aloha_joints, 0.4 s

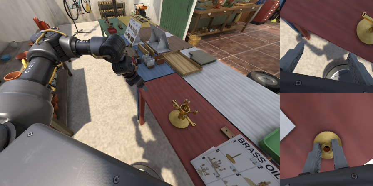R joints 109 122 -135 83 -52 5 -143, 127 -711 29, 24 7 -97, 29 -96 0, 21. L joints 95 40 -92 121 -70 -18 -43, 544 181 273, 42 -25 -87, -51 -86 0, 84. Torso joints 859. Base. Camera 123 28 712, 62 24 -75, 36 -93 0
[1.653, 0.705, -1.600, 2.107, -1.218, -0.319, -0.753, 0.76, 1.909, 2.122, -2.360, 1.456, -0.904, 0.087, -2.499, 0.19, 0.859, 0.000, 0.000, 0.000]

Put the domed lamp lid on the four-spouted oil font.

[1.653, 0.708, -1.599, 2.107, -1.218, -0.317, -0.755, 0.76, 1.857, 2.129, -2.241, 1.519, -0.973, 0.079, -2.470, 0.00, 0.858, 0.000, 0.000, 0.000]
